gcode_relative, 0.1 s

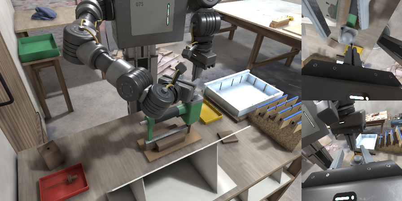R 557 -8 308, -61 77 -17, 79 62 0, 51. L 513 49 270, 0 -1 -100, -97 -23 0, 3. Base. Camera 1093 -322 687, -75 25 -61, 31 95 1

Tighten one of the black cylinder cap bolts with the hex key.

T2 G91 G1 X-0.7 Y0.1 Z0.0 A0.1 B0.0 C-11.9 S0.0
